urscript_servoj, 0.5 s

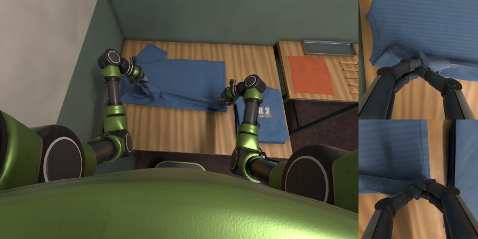R joints 10 7 87 41 -96 81, 521 -226 69, 9 0 -100, 1 -100 0, 0, tips 0 -2 140, 12 2 143, -12 6 144. L joints 13 12 94 42 -101 84, 567 251 151, 19 0 -98, 2 -100 0, 0, tips 0 2 141, 12 -3 144, -12 -4 144. Torso joints 734. Base. Camera 89 4 913, 35 3 -94, 7 -100 0
servoj([0.1825, 0.1170, 1.5188, 0.7077, -1.6728, 1.4050]) # right
rq_move(255) # right
set_thumb([0.000, -0.002, 0.140]) # right
set_index([0.012, 0.002, 0.143]) # right
set_middle([-0.012, 0.006, 0.144]) # right
servoj([0.2229, 0.2025, 1.6389, 0.7376, -1.7612, 1.4727]) # left
rq_move(255) # left
set_thumb([0.000, 0.002, 0.141]) # left
set_index([0.012, -0.003, 0.144]) # left
set_middle([-0.012, -0.004, 0.144]) # left
set_torso([0.734])
set_base([0.000, 0.000, 0.0000])

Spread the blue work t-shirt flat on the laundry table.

servoj([0.2061, -0.0117, 1.6993, 0.7169, -1.6845, 1.3858]) # right
set_thumb([0.000, 0.012, 0.132]) # right
set_index([0.012, -0.009, 0.137]) # right
set_middle([-0.012, -0.007, 0.137]) # right
servoj([0.2698, -0.0039, 1.9899, 0.7703, -1.8852, 1.5318]) # left
set_thumb([0.000, -0.012, 0.132]) # left
set_index([0.012, 0.010, 0.137]) # left
set_middle([-0.012, 0.010, 0.137]) # left
set_base([0.000, 0.000, -0.0005])
